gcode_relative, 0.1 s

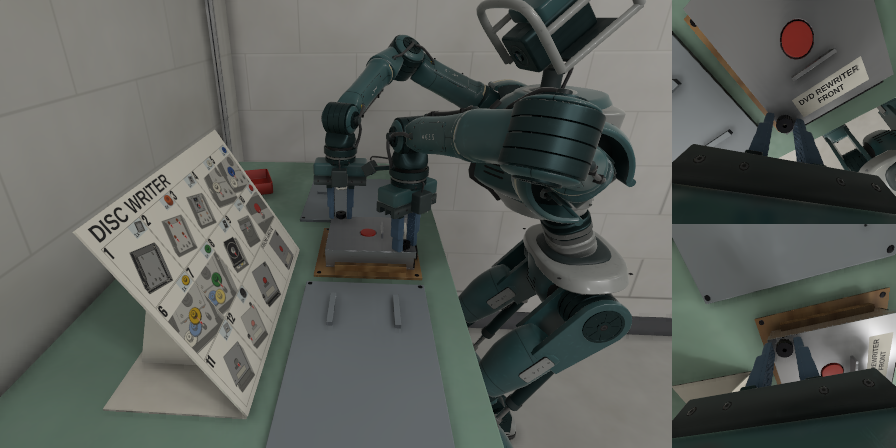R 453 75 56, 1 0 -100, -100 0 -1, 28. L 319 203 56, -1 0 -100, -73 -68 0, 28. Base. Camera 385 914 448, 8 -89 -45, -100 -9 -1

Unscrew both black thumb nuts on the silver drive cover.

T1 G91 G1 X0.2 Y0.0 Z-0.4 A0.0 B0.0 C-0.4 S27.7
T2 G91 G1 X0.5 Y-0.2 Z0.1
